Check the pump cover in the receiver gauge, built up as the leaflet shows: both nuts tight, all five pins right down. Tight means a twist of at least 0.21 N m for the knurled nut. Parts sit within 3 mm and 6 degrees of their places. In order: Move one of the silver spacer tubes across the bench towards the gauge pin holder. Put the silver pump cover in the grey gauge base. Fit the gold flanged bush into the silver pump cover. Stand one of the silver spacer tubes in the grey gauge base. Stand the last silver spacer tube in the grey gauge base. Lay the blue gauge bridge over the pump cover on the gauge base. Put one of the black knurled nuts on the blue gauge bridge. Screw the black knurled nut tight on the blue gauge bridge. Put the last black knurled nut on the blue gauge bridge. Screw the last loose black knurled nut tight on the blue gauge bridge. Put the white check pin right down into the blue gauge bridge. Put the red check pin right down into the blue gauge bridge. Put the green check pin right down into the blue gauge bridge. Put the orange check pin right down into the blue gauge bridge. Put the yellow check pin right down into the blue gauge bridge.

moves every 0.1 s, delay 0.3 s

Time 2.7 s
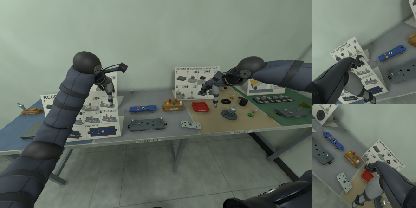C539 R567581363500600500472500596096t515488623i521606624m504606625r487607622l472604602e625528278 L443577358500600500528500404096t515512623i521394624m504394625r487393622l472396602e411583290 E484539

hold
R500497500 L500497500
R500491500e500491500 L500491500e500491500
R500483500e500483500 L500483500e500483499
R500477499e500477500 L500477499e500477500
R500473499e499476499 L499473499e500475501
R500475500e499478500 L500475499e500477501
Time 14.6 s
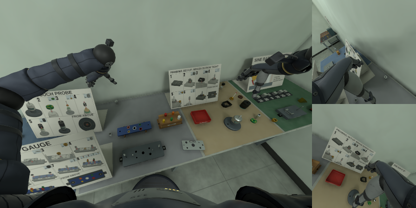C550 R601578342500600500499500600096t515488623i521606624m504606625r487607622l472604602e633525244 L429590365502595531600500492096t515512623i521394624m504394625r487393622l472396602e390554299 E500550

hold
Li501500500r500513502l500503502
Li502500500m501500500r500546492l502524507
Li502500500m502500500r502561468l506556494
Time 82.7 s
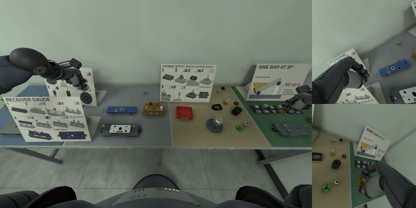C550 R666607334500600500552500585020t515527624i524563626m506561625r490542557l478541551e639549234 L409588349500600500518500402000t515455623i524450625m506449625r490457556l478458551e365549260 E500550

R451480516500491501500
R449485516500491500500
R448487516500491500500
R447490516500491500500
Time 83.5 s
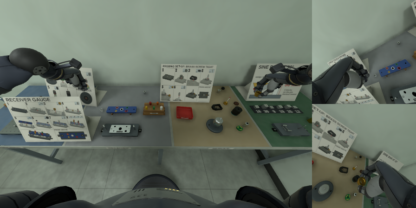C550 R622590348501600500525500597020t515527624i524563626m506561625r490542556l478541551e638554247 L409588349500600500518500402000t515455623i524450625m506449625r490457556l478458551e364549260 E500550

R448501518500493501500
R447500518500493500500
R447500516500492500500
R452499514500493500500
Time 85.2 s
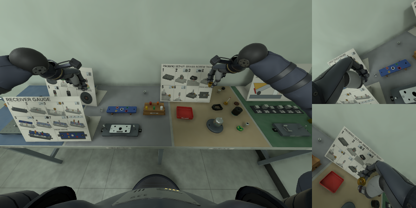C550 R573590362500600500501500600019t515528624i524563626m507561625r490543556l478541551e626562280 L409587348500600500518500402000t515455623i524450625m506449625r490457556l478458551e364549260 E500550

L498500499 B500500534
B500500540
B500500545
R499499500500499499500 B500500550
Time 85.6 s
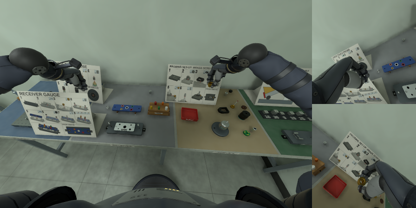C550 R573590363500600500501500600019t515528624i524563626m507561625r490543556l478541551e627562279 L409587348500600500518500402000t515455623i524450625m506449625r490457556l478458551e365549261 E500550

B500500555
B500500560
L499500499 B500500564
L499500499 B500500568
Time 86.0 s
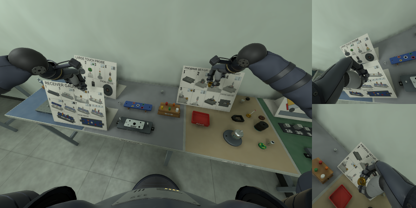C550 R573590363500600500500500600019t515528624i524563626m507561625r490543556l478541551e627562278 L409587348500600500518500402000t515455623i524450625m506449625r490457556l478458551e365549262 E500550

B500500572
B500500576
R499500500 B500500579
B500500581
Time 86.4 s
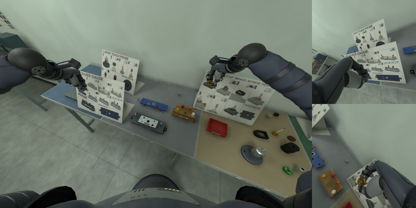C550 R573590363501600500500500600019t515528624i524563626m507561625r490543556l478541551e628562277 L409588348500600500518500402000t515455623i524450625m506449625r490457556l478458551e365549263 E500550

L499500499 B500500583
B500500584
R500499499 B500500586
B500500587
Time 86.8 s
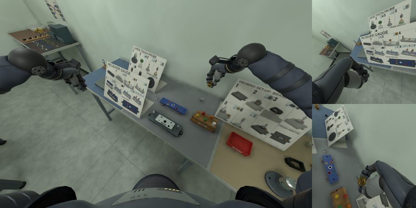C550 R573590363501600500500500600019t515528624i524563626m507561625r490543556l478541551e628562277 L409588348501600500518500402000t515455623i524450625m506449625r490457556l478458551e366549263 E500550

B500500587
B500500586
B500500586
B500500585
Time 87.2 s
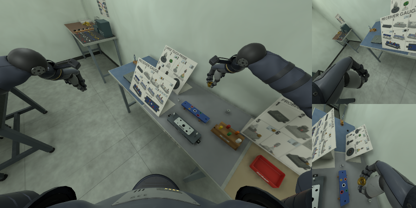C550 R573590363501600500500500600019t515528624i524563626m507561625r490543556l478541551e626562281 L409588348501600500518500402000t515455623i524450625m506449625r490457556l478458551e364549259 E500550

B500500584
B500500581
B500500579
B500500576
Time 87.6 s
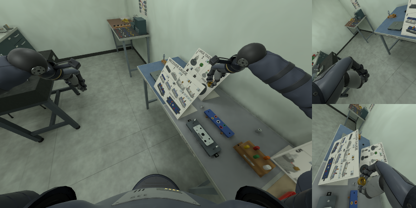C550 R573590363501600500500500600019t515528624i524563626m507561625r490543556l478541551e628562277 L409588348501600500518500402000t515455623i524450625m506449625r490457556l478458551e366549263 E500550

B500500572
B500500568
L501500500 B500500564
B500500560
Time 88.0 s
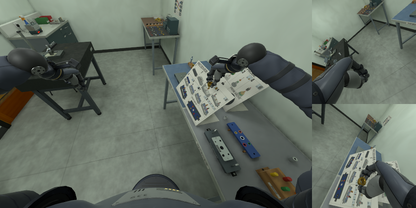C550 R573590363501600500500500600019t515528624i524563626m507561625r490543556l478541551e628562277 L409588348501600500518500402000t515455623i524450625m506449625r490457556l478458551e365549262 E500550

B500500555
R501500499 B500500550
L501499500 B500500545
B500500540
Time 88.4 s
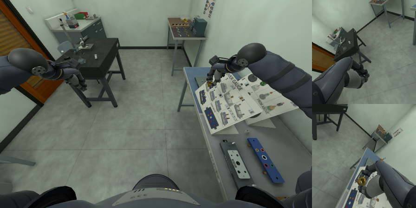C550 R573590363501600500500500600019t515528624i524563626m507561625r490543556l478541551e627562278 L409588348501600500518500402000t515455623i524450625m506449625r490457556l478458551e365549262 E500550

B500500534
B500500527
R501499500 L501500500 B500500521
B500500515
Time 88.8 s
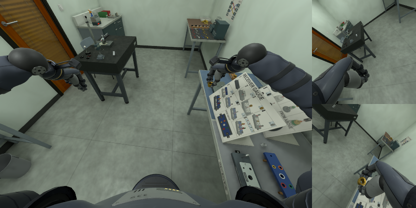C550 R573590363501600500500500600019t515528624i524563626m507561625r490543556l478541551e627562279 L409588348501600500518500402000t515455623i524450625m506449625r490457556l478458551e365549261 E500550

R502500499 L502500500 B500500509
B499500504
B491500501
B478500499
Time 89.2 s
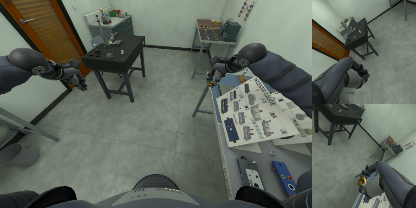C550 R573590363501600500500500600019t515528624i524563626m507561625r490543556l478541551e626562280 L409588348501600501518500402000t515455623i524450625m506449625r490457556l478458551e365549260 E500550

B465500499
R500496493501501500500 L499496493 B454500499
B445500500
B439500500
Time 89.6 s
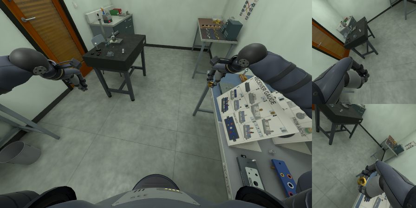C550 R573591362501600499500501600019t515528624i524563626m507561625r490543556l478541551e626562280 L409588348500600500518500402000t515455623i524450625m506449625r490457556l478458551e364549259 E500550

R500499499 B436500500
B437500499
B442500499
B449500500
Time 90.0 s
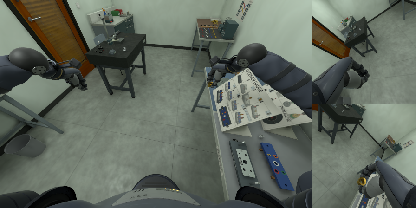C550 R573590363501600500501500600019t515528624i524563626m507561625r490543556l478541551e626562284 L409587349500600500518500402000t515455623i524450625m506449625r490457556l478458551e364549263 E500550

B458500500
B470500500
B484500500
B495500497
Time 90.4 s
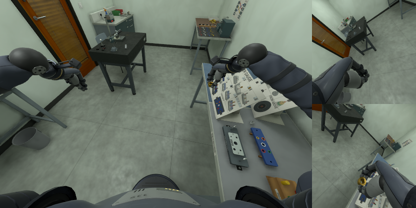C550 R573589363501600500501500600019t515528624i524563626m507561625r490543556l478541551e626562282 L409587349500600501518501402000t515455623i524450625m506449625r490457556l478458551e364549261 E500550

Ri498489496m499493498 B500500486
B501500471
R502500499 L502500500 B500500456
L504498498 B500500444
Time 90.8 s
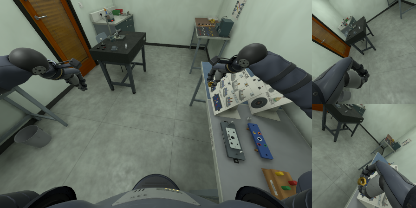C550 R573589363501600500501500600019t515528624i524563626m507561625r490543556l478541551e626562281 L409587349501600501518501402000t515455623i524450625m506449625r490457556l478458551e364549259 E500550

R503499497 B500500434
B500500428
R501501501 L500501502 B500500426
R500500500 B500500428
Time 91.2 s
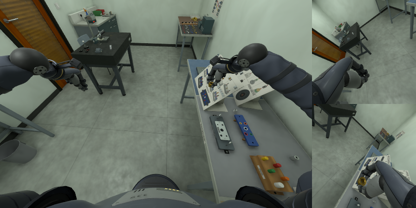C550 R574590362501600500501500600019t515528624i524563625m506561626r490543556l478541551e625562284 L410588349501600501518500402000t515455623i524450625m506449625r490457556l478458551e364549257 E500550

B500500433
B500500441
B500500452
L499500499 B500500466
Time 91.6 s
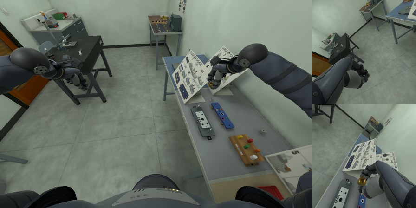C550 R574590362501600500501500600019t514528624i524563625m506561626r490543556l478541551e625562283 L410588349500600500518500402000t515455623i524450625m506449625r490457556l478458551e364549256 E500550

R497499501 L498500499 B500500481
L497500499
R497499501 L497500499
hold
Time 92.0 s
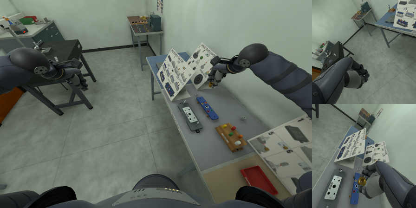C550 R574590362500600500501500600019t514528624i523563625m506561626r490543556l478541551e626562281 L409588349500600500518500402000t515455623i524450625m506449625r490457556l478458551e364549259 E500550

hold
hold
R488509501500499500500
R475520501
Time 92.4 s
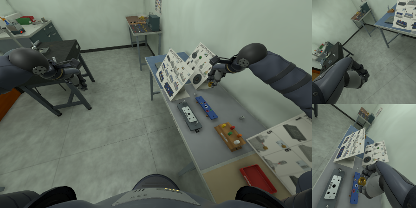C550 R573590363501600500501500600019t514528624i523563625m506561626r490543556l478541551e627562281 L409588348501600500518500402000t515455623i524450625m506449625r490457556l478458551e365549260 E500550

R474536502500498500500
R482548502
R489554501500499500500
R493555500
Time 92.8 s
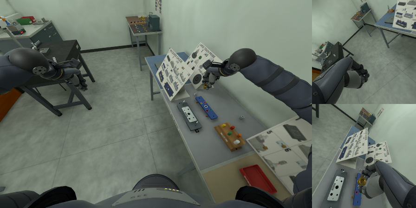C550 R567595363501600500499500600019t514528624i523563625m506561626r490543556l478541551e624564283 L409588348500600500518500402000t515455623i524450625m506449625r490457556l478458551e364549260 E500550

R494555500e496518498
R494555500500499501500
R496554501
R500553502501499500500
